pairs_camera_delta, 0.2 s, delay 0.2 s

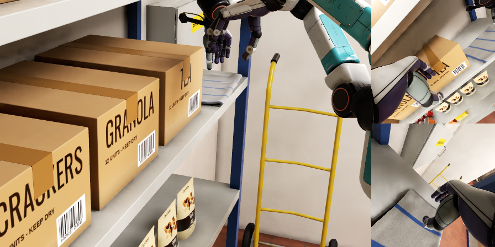R 78 -186 1707, -2 93 37, 20 -35 91, 53, tips 15 15 122, 21 84 123, 4 82 123, -12 83 119, -28 88 104. L 100 -160 1219, -17 90 40, 90 31 -31, 49, tips 15 -16 122, 21 -79 123, 4 -80 123, -12 -80 119, -28 -81 106. Camera 1804, 3 -94 -35

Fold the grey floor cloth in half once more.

R: position x=-1 y=+0 z=+1 rotation rx=-0.7 ry=+3.4 rz=+1.7 grip=+2 thumb thumb_x=+0 thumb_y=-3 thumb_z=+0 index index_x=+0 index_y=-1 index_z=+0 middle middle_x=+1 middle_y=+0 middle_z=+0 ring ring_x=+0 ring_y=+0 ring_z=+0 little little_x=+0 little_y=-4 little_z=+1 | L: position x=+0 y=+0 z=+0 rotation rx=+0.0 ry=+0.1 rz=+0.0 grip=-1 thumb thumb_x=+0 thumb_y=+0 thumb_z=+0 index index_x=+0 index_y=+0 index_z=+0 ring ring_x=+0 ring_y=+0 ring_z=+0 little little_x=+0 little_y=+0 little_z=+0
